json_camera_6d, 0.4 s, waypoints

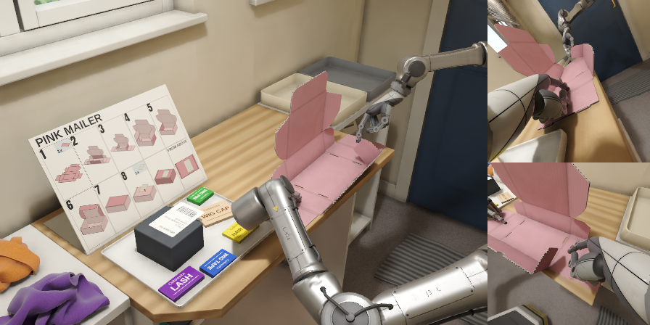R 428 -76 1506, 5 100 -6, -85 8 52, 0, tips 27 86 102, 31 119 131, 5 43 70, -11 41 63. L 111 151 1299, 17 61 78, -40 76 -51, 0, tips 27 -85 102, 31 -118 131, 5 -43 69, -10 -40 63. Base. Camera 1591, 0 -85 -52
{"right": {"position": [0.428, -0.076, 1.506], "rotation": [-0.524, -0.027, -0.851, -0.850, 0.078, 0.521], "gripper": 0.000, "thumb": [0.027, 0.086, 0.102], "index": [0.031, 0.119, 0.131], "middle": [0.005, 0.043, 0.070], "ring": [-0.011, 0.041, 0.063]}, "left": {"position": [0.111, 0.151, 1.299], "rotation": [0.899, 0.226, -0.375, -0.403, 0.763, -0.506], "gripper": 0.000, "thumb": [0.027, -0.085, 0.102], "index": [0.031, -0.118, 0.131], "middle": [0.005, -0.043, 0.069], "ring": [-0.010, -0.040, 0.063]}, "base": [0.000, 0.000, 0.000]}

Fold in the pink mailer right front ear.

{"right": {"position": [0.412, -0.095, 1.562], "rotation": [-0.438, -0.264, -0.859, -0.894, 0.030, 0.446], "gripper": 0.000, "thumb": [0.028, 0.085, 0.102], "index": [0.032, 0.118, 0.131], "middle": [0.006, 0.043, 0.070], "ring": [-0.011, 0.041, 0.063]}, "left": {"position": [0.110, 0.162, 1.303], "rotation": [0.900, 0.222, -0.374, -0.407, 0.731, -0.547], "gripper": 0.000, "thumb": [0.027, -0.084, 0.103], "index": [0.028, -0.094, 0.136], "middle": [0.006, -0.043, 0.069], "ring": [-0.010, -0.040, 0.064]}, "base": [0.000, 0.000, 0.000]}
